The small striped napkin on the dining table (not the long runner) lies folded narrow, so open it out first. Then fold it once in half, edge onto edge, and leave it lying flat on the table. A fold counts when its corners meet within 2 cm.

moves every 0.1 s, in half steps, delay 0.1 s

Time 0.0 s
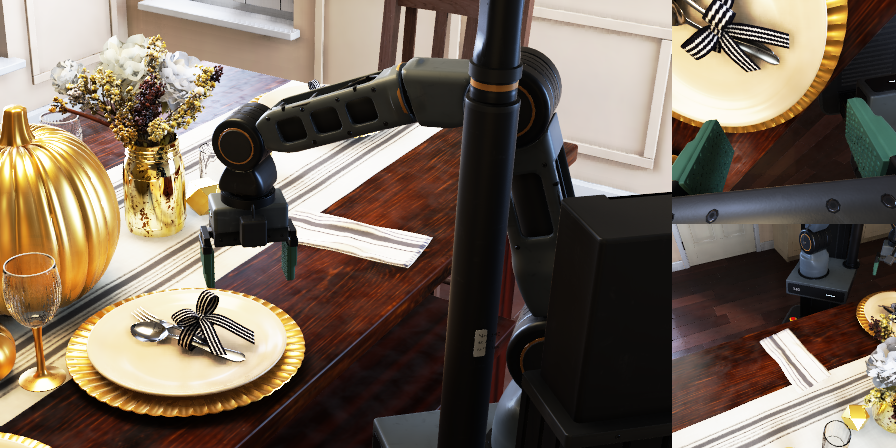C526 R479677576500600500597500524094e555603549

hold
R508500516500488500500
R520500541501468497500
R532504567503450496500
R537506582502440495500
R541510591502434495500
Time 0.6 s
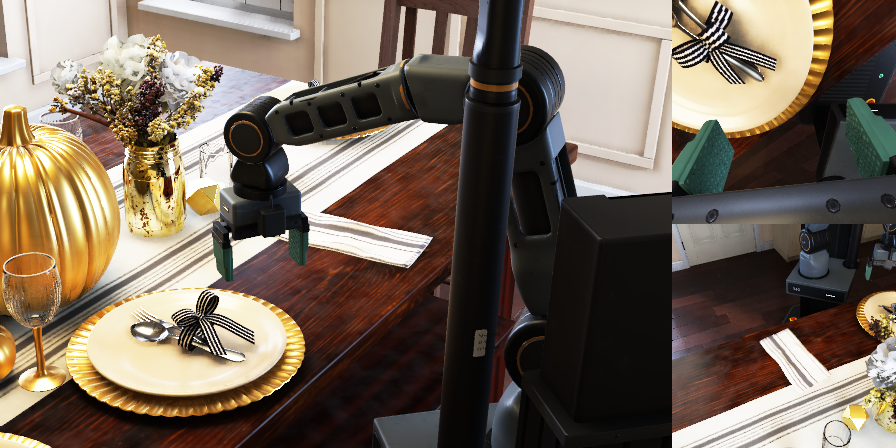C526 R484678586502600501587498549094e556603551

R541512595502432495500
R542516597504430494500
R540518598505430496500
R538520597505430496500
R536522598504432494500
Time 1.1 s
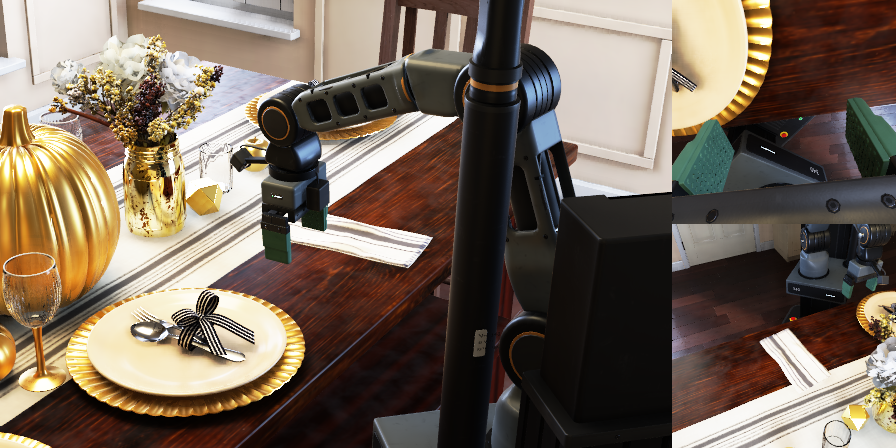C526 R494681609504600505546494588094e555604558

R536524598504432494500
R535524601504430494500
R532524600504430494500
R530528599503430492500
R530532599504432489500
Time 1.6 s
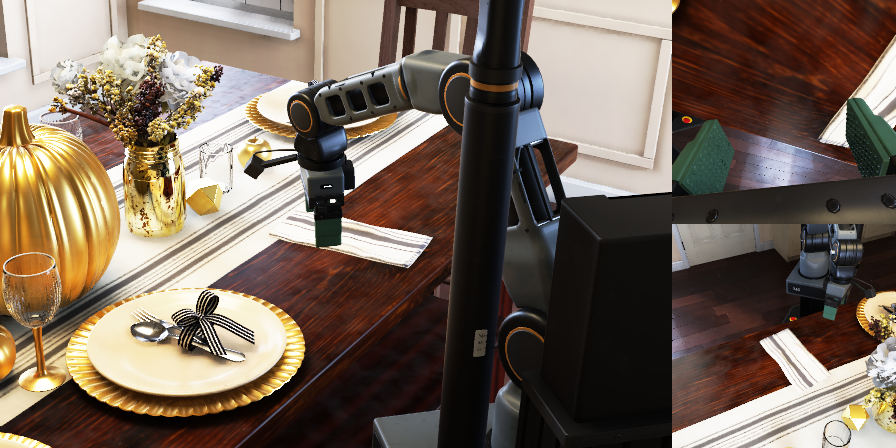C526 R504688638505599510477491597094e552609570

R529536597503432488500
R525540594503434488500
R524544591503436488500
R519542582504442489500
R516538570502450490500
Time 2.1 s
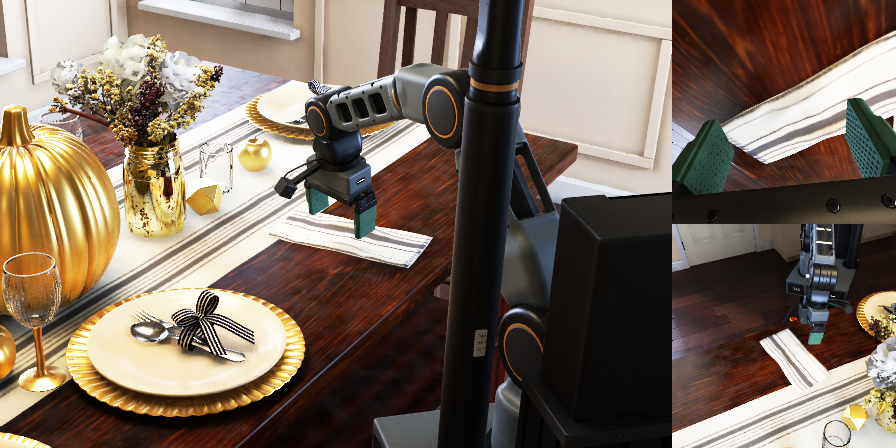C526 R511698663508599515425496566094e548619586

R513532556503458492500
R511528546502466495500
R508518530503478496500
hold
R498500501
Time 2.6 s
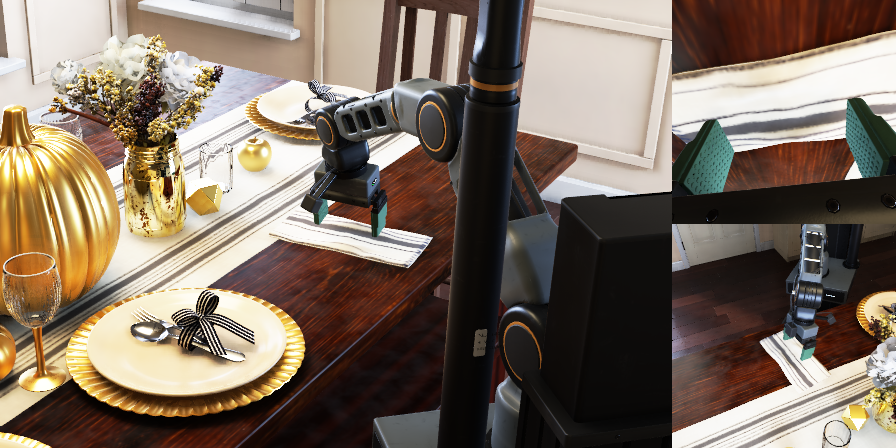C526 R515705675508598519408500540094e547628595

hold
hold
R500502500
R500504500
R500508500
R500508500
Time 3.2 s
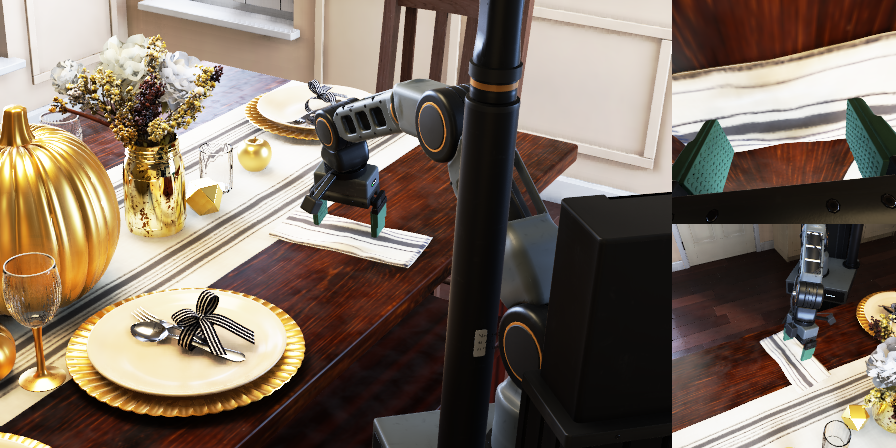C526 R514706675508598519408500540094e547628595

R500508500
R500508500
R500508500
R500508500
R500508500
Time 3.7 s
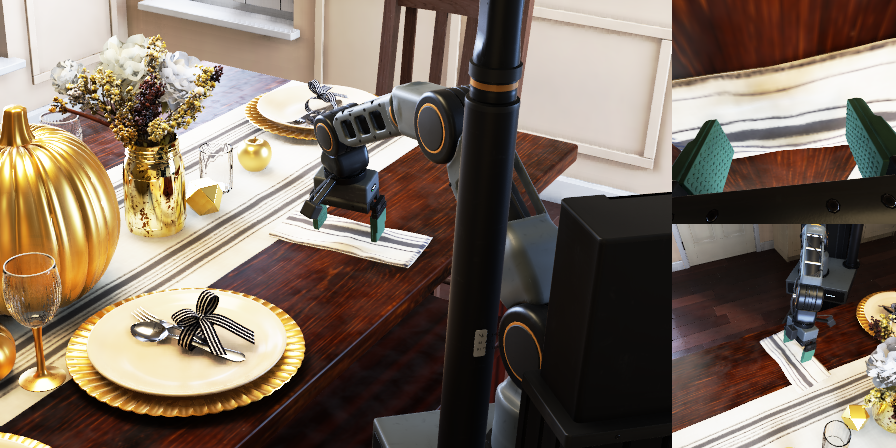C526 R514708675508598519408500540094e547628596

R500508500
R500508500
R500508500
R500508500
R500508500
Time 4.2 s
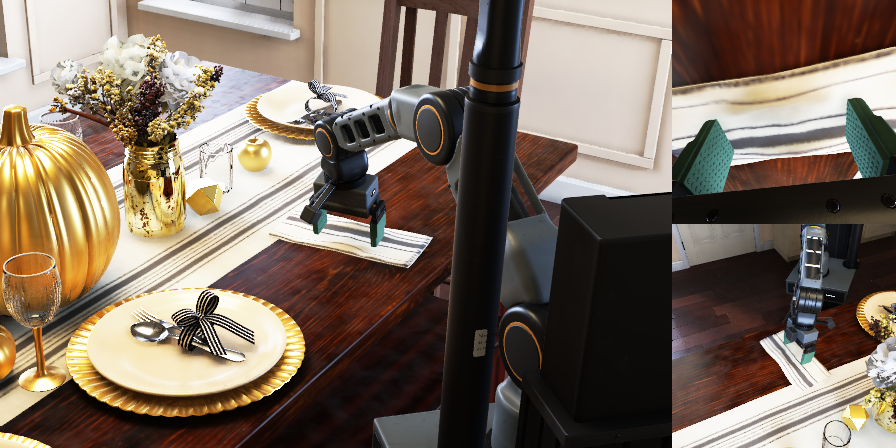C526 R514710675508598519408500540094e546629596

R500508500
R500508500
R500508500
R500508500
R500500500
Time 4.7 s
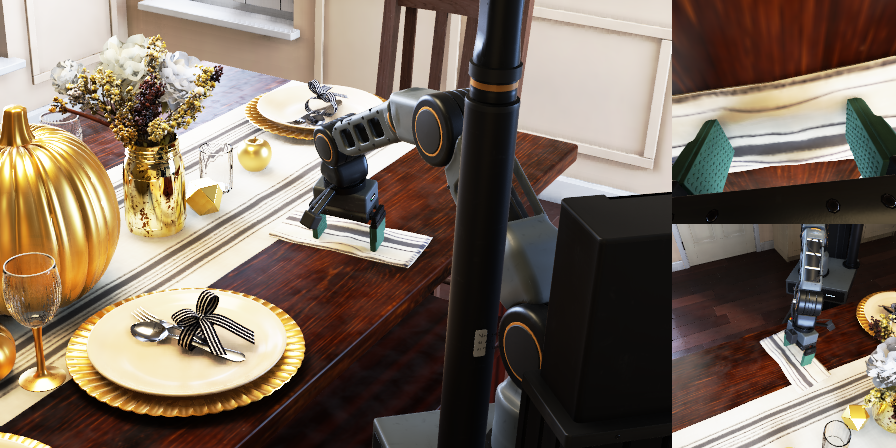C526 R514712675508598519408500540094e546630597

hold
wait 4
R502502499
R501504497
R499504485500502500500
R497504470500506500500
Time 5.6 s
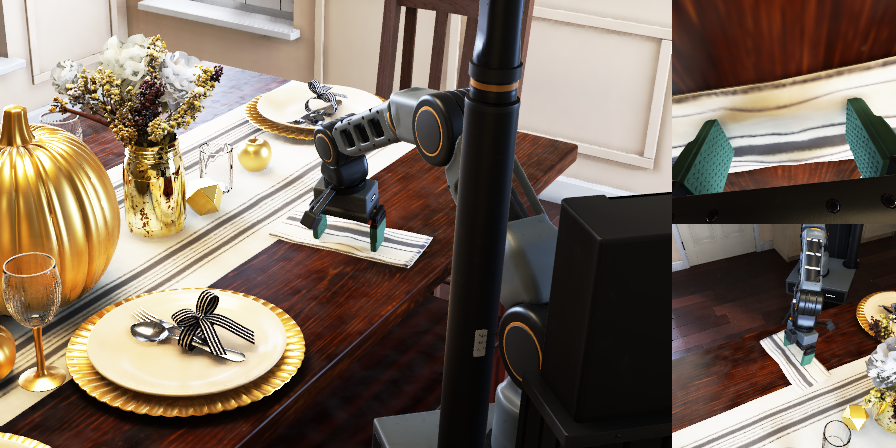C526 R514712675508598519408500540094e546630597

R494504456500510500500
R492504446500512500500
R491504444498512501500
R492504451498510501500
R494504459500508500500
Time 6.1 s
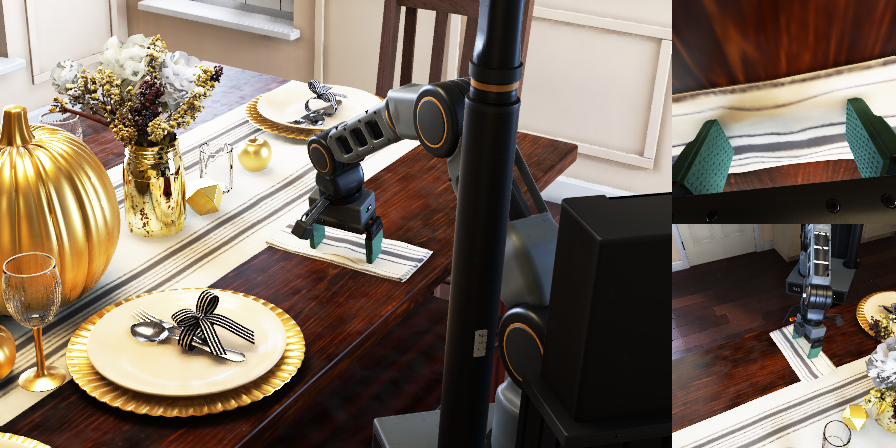C526 R513712664510598518412500547094e546624590

R495504467500506500500
R498496481
R499490494
R499490498
hold
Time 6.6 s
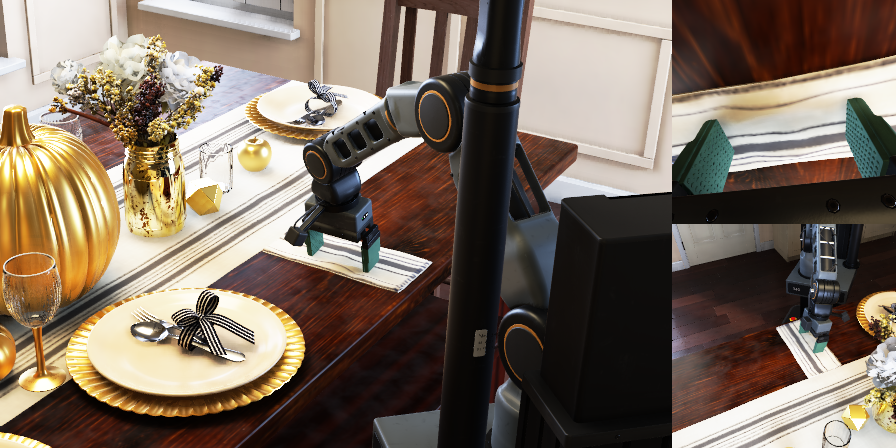C526 R512711657511598518414500551094e546620586

hold
hold
R509488514500502500460
R517478527500502500460
R526482541502500499460
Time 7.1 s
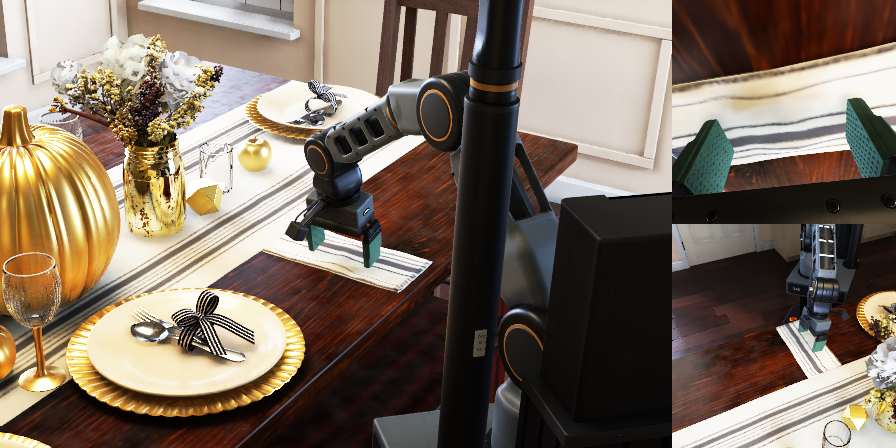C526 R512710658511598518414500552094e547620586

R529494546
R526502545504500498460
R524506540504500498460
R520508533504500498460
R516508524502500499463
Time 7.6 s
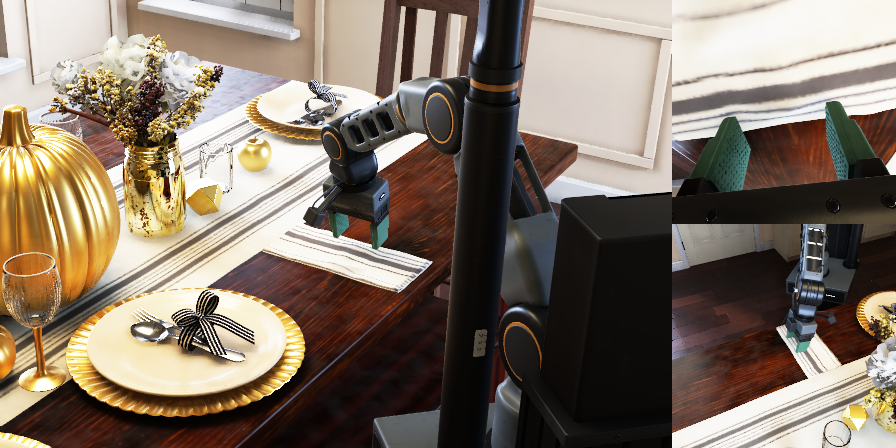C526 R520708670512597520414500552060e549623591

R506504513502500499500
R503502505
hold
hold
R500506500
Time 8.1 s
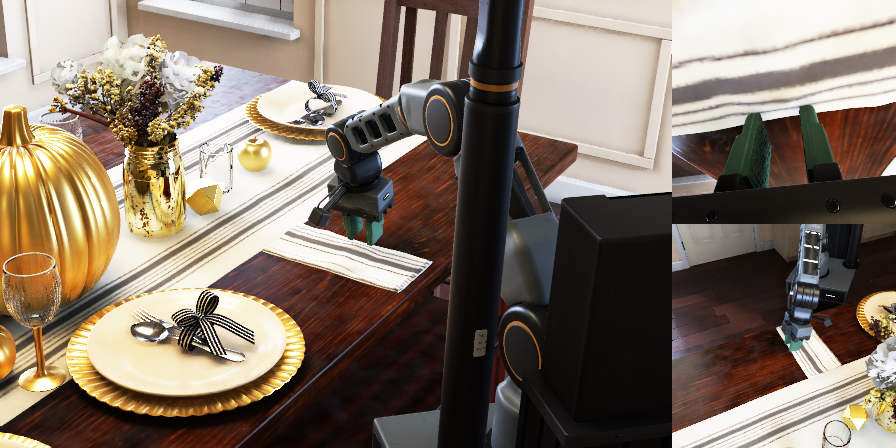C526 R521709672513597521414500552027e549625594

R500510500
R500510500
R501506502
R501504502
R500504500
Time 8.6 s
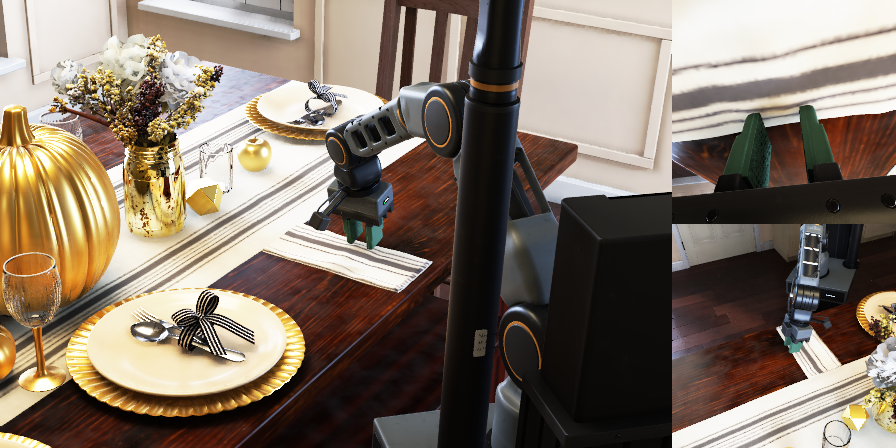C526 R521711672513597521414500552027e549626594

hold
R500500500
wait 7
R500502500
hold
hold
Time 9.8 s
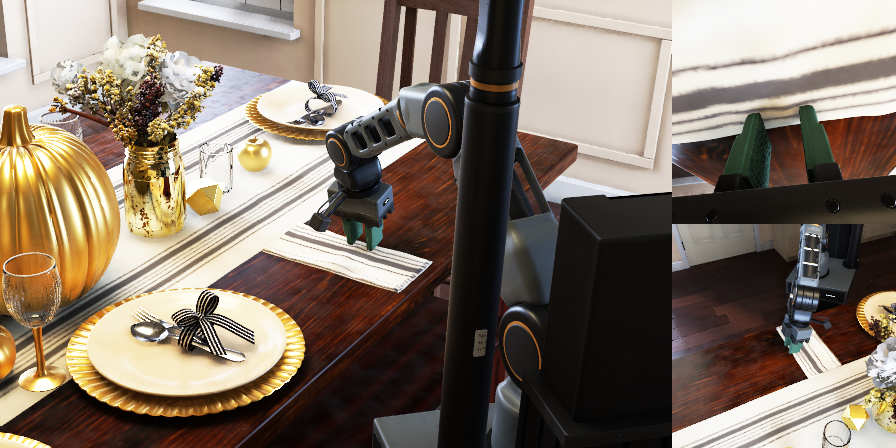C526 R521712672513597521414500552027e549626594

hold
hold
hold
hold
R500502500
hold
R500500500
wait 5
R500500500500500500490
R500500500500500500490
R500500500500500500490
hold
hold
hold
hold
R500500500500500500491
R500500500500500500491
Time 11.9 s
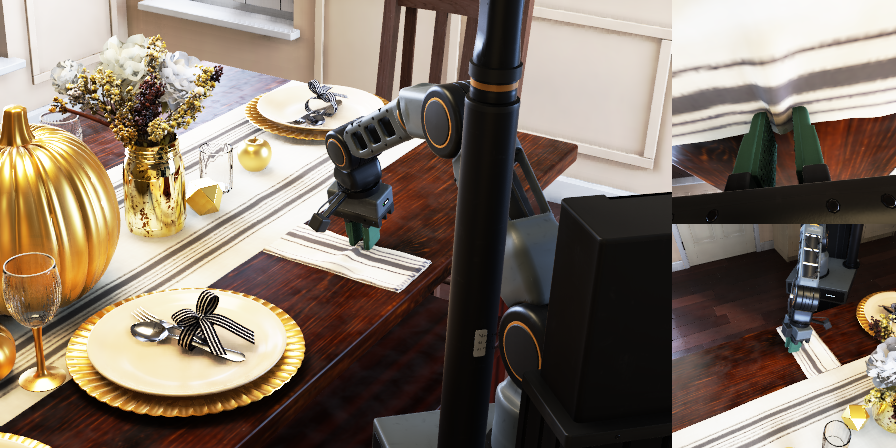C526 R521712672513597521414500552013e549626594

hold
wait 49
R500496500
R500492500
R504486503500500500495
R505480506
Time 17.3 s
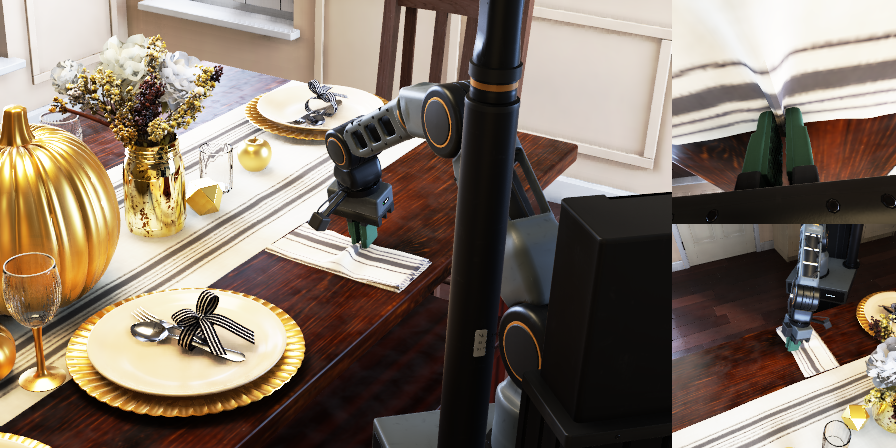C526 R521711672513597521414500552008e549626594

R505484506
R502492504
hold
hold
hold
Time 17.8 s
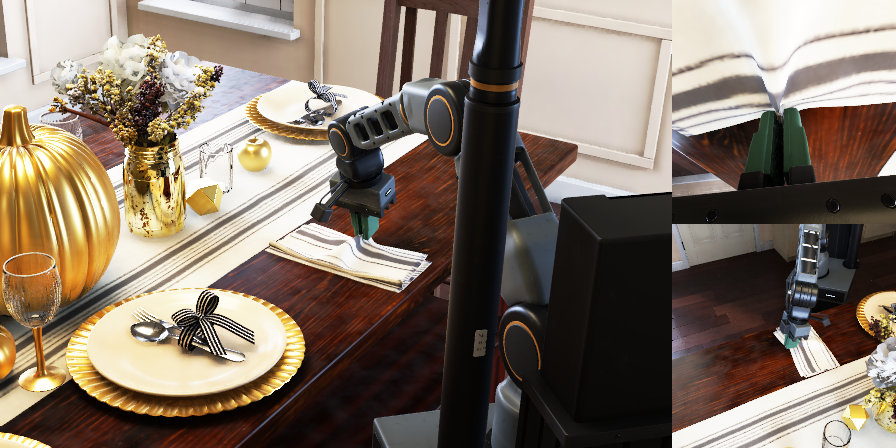C526 R522708673513597521414500552005e550625594

hold
R503498507
R509496514
R512494521
R514492524
R510494517
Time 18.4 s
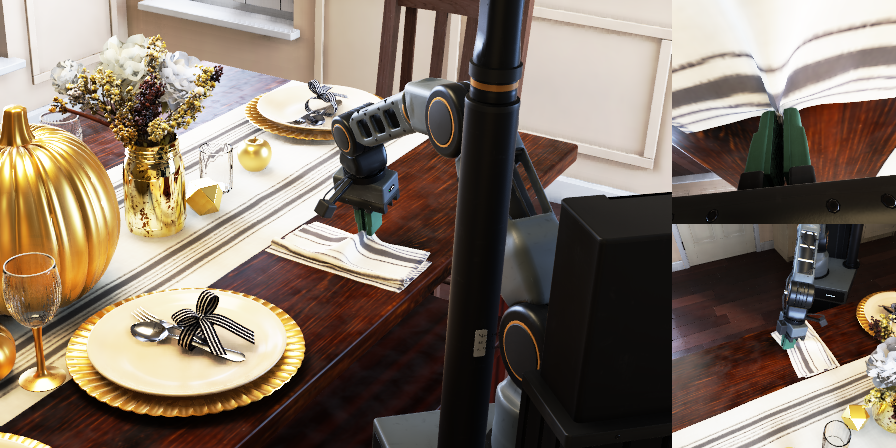C526 R524707677513597520414500552005e550626595

hold
R500500500
hold
R502498504502500499500
R510490517505500497500
